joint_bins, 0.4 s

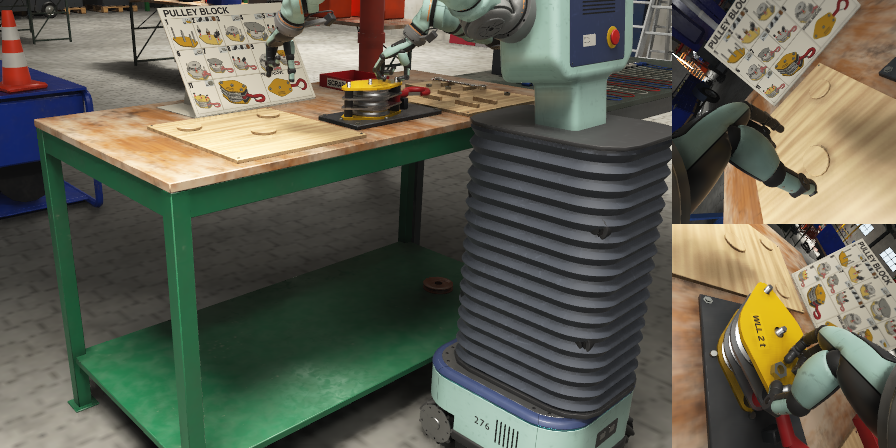R joints 77 14 -62 103 72 -101 86, 416 142 943, 0 0 -100, 76 65 0, 16, tips 14 20 91, 14 59 92, 6 36 63. L joints 56 120 -67 113 110 -35 23, 426 494 995, 0 -1 -100, -100 0 0, 48, tips 13 2 105, 12 -81 106, 5 -37 62. Torso joints 231. Base. Camera -866 1477 1248, 70 -62 -35, -66 -75 1

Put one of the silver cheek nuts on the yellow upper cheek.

127 128 127 127 126 130 127 33 129 133 129 128 124 128 128 128 128 128 128 128 128 128 128 128 152 128 128 128 128 128 128 128 128 128 128 128 128 128
